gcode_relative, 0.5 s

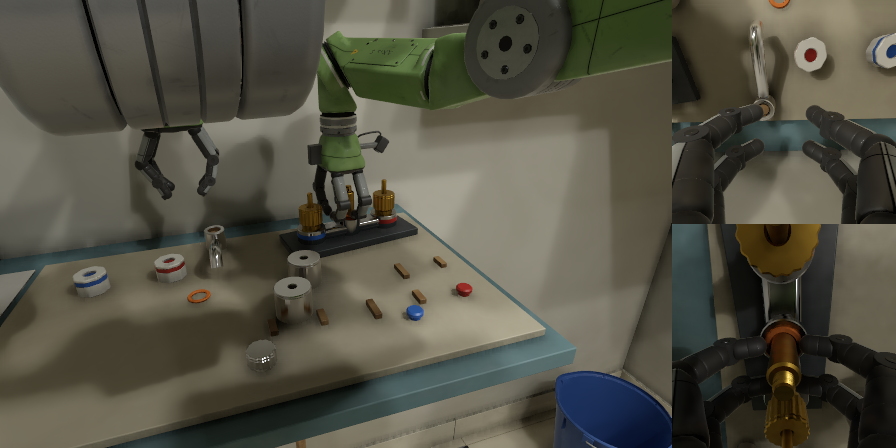R 605 27 56, 0 0 -100, -99 -17 0, 25, tips 18 -21 131, 18 20 131, -18 14 129, -18 -14 129. L 623 278 137, 0 0 -100, 0 100 0, 37, tips 19 27 146, 18 -26 146, -18 -27 147, -18 26 146. Base. Camera -35 187 336, 89 -21 -41, -24 -97 -3

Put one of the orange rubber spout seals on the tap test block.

T1 G91 G1 X-0.4 Y0.0 Z-1.6 A-0.1 B0.1 C0.4 S29.2
T1 M100 (thumb) 1.3 -5.8 1.6
T1 M100 (index) -1.0 6.8 1.3
T1 M100 (middle) 0.0 2.9 0.1
T1 M100 (ring) 0.0 -2.9 0.1
T2 G91 G1 X0.6 Y-2.2 Z4.5 A-0.1 B0.1 C12.0 S37.0
